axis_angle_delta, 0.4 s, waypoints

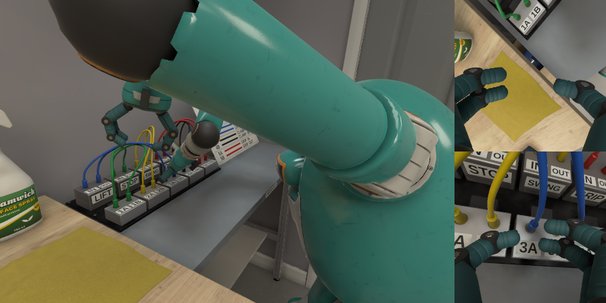R 536 -79 922, 65 -30 -69, -16 -95 27, 22, tips 0 -20 130, 12 23 131, -12 16 131. L 476 149 1091, 28 -4 -96, -88 -40 -24, 50, tips 0 34 131, 12 -33 132, -12 -33 132. Base. Camera 175 593 1262, 23 -92 -33, -97 -25 3

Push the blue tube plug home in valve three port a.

right position: -5.2 1.0 2.6; rotation: -0.36 0.71 0.61 7.0; gripper: 2.6; thumb: 0.0 -0.2 0.0; index: 0.0 -0.2 0.0; middle: 0.0 0.4 0.0
left position: -9.1 1.7 -6.3; rotation: 0.86 0.48 0.19 22.0; gripper: 5.0; thumb: 0.0 0.0 0.0; index: 0.0 0.0 0.0; middle: 0.0 -0.1 0.0
base: 0.0 0.0 0.0
